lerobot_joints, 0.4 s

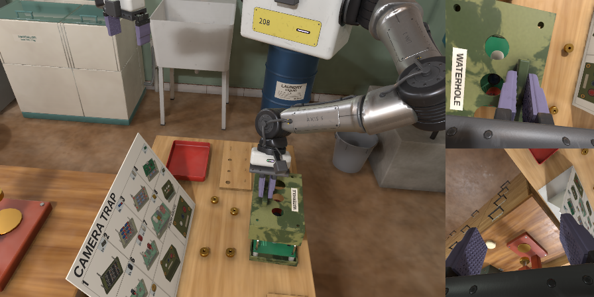R joints 68 59 -48 124 94 -115 62, 409 -300 472, 0 0 -100, 0 100 0, 94. L joints 86 32 -125 119 44 -75 -52, 445 161 193, 39 18 -90, 43 -91 0, 12. Torso joints 505. Base. Camera 1013 372 803, -67 -40 -63, -55 84 4
{"right_j1.pos": 68.5, "right_j2.pos": 59.3, "right_j3.pos": -48.2, "right_j4.pos": 124.5, "right_j5.pos": 94.0, "right_j6.pos": -115.0, "right_j7.pos": 62.0, "right_grip.pos": 100, "left_j1.pos": 85.9, "left_j2.pos": 31.5, "left_j3.pos": -124.6, "left_j4.pos": 118.6, "left_j5.pos": 44.2, "left_j6.pos": -74.6, "left_j7.pos": -51.5, "left_grip.pos": 12, "t1.pos": 505.3, "forward.pos": 0.0, "left.pos": 0.0, "turn_left.pos": 0.0}

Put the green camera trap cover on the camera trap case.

{"right_j1.pos": 68.5, "right_j2.pos": 59.3, "right_j3.pos": -48.2, "right_j4.pos": 124.4, "right_j5.pos": 94.0, "right_j6.pos": -115.1, "right_j7.pos": 62.0, "right_grip.pos": 100, "left_j1.pos": 79.4, "left_j2.pos": 29.9, "left_j3.pos": -126.4, "left_j4.pos": 114.8, "left_j5.pos": 38.7, "left_j6.pos": -73.4, "left_j7.pos": -48.5, "left_grip.pos": 0, "t1.pos": 505.4, "forward.pos": -0.2, "left.pos": -0.1, "turn_left.pos": 0.0}
